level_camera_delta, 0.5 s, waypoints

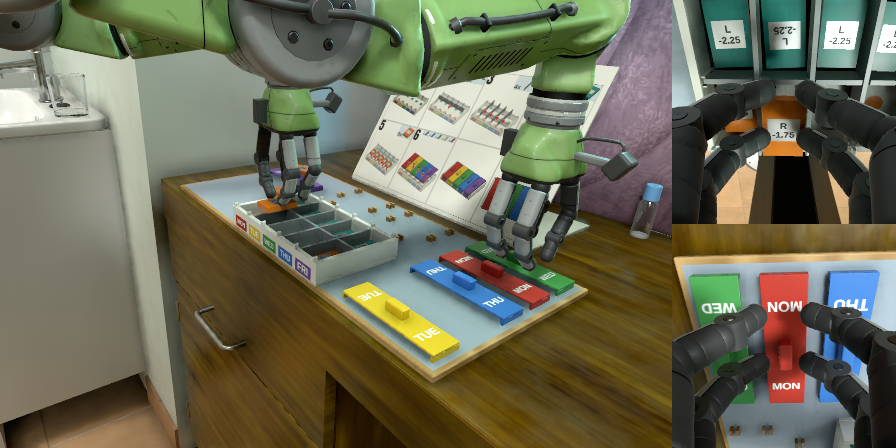R 235 240 512, 0 100 0, -80 0 -60, 20, tips 18 -18 147, 18 18 147, -18 18 146, -18 -18 146. L -62 232 668, 0 100 0, 58 0 -82, 11, tips 18 14 146, 18 -13 146, -18 -17 147, -18 17 148. Base. Camera 309, 2 39 92, 100 -4 0

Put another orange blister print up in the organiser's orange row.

R500500500500500500499t500501500i500500500m500500500r500500500 L500517500499500501501t500500500i500500500m500510496r500490496 B500500500
